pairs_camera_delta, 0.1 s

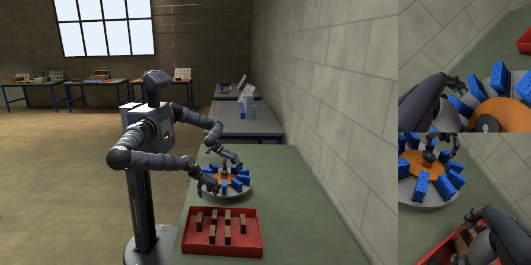R 44 306 1254, 3 94 33, 94 -13 30, 59, tips 15 10 124, 24 83 125, 6 83 125, -10 40 66, -22 39 59. L 204 225 1498, 28 94 22, -87 15 46, 68, tips 11 0 124, 23 -82 125, 6 -82 126, -10 -40 66, -21 -39 59. Base. Camera 1645, -3 -94 -33

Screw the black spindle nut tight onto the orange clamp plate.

R: position x=+0 y=+1 z=-2 rotation rx=+0.2 ry=+0.0 rz=+0.0 grip=+1 thumb thumb_x=+0 thumb_y=-1 thumb_z=+0 index index_x=+0 index_y=+0 index_z=+0 middle middle_x=+0 middle_y=+1 middle_z=+0 ring ring_x=+0 ring_y=+1 ring_z=-1 little little_x=+0 little_y=+0 little_z=-1 | L: position x=-14 y=-8 z=-36 rotation rx=-0.2 ry=-3.6 rz=-1.4 grip=-9 thumb thumb_x=+4 thumb_y=-10 thumb_z=+1 index index_x=+0 index_y=+0 index_z=+0 middle middle_x=+0 middle_y=+0 middle_z=+0 ring ring_x=+0 ring_y=+0 ring_z=+0 little little_x=+1 little_y=+1 little_z=-1 | base forward=+0 left=+0 turn_left=+0.0
